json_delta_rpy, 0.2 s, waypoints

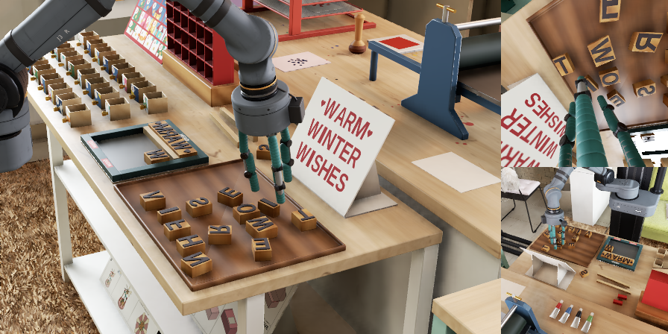R 543 -265 60, 20 7 -98, -92 -32 -21, 58. Base. Camera -115 -1456 766, 41 80 -44, 89 -45 1

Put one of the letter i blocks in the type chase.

{"arm": {"position": {"x": -0.2, "y": 1.7, "z": -3.9}, "rotation": {"roll": 0.0, "pitch": 0.0, "yaw": 0.1}}, "base": {"forward": 0.0, "left": -0.2, "turn_left": 0.0}}
